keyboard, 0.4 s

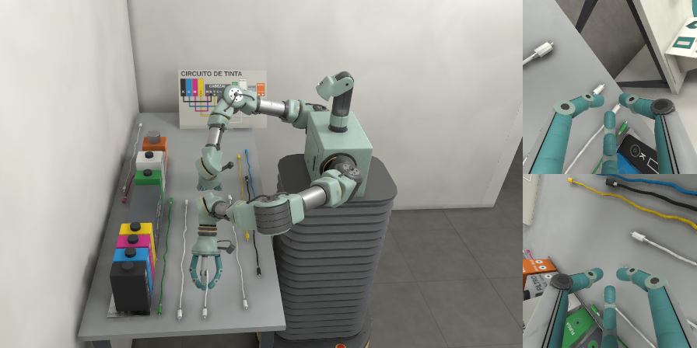R -154 1082 1506, -3 79 61, 5 61 -79, 24, tips 0 -20 147, 17 10 146, -17 10 146. L -125 1083 984, -1 77 -63, -1 -63 -77, 24, tips 0 23 146, 16 -9 145, -16 -9 145. Base. Camera 1181, 3 56 83, 100 -4 0

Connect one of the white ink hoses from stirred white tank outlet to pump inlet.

R> a1 f26 s19 i1 L> a1 f25 w5 q2 x4 thumb 0 0 2 index 7 -5 4 middle -7 -4 4
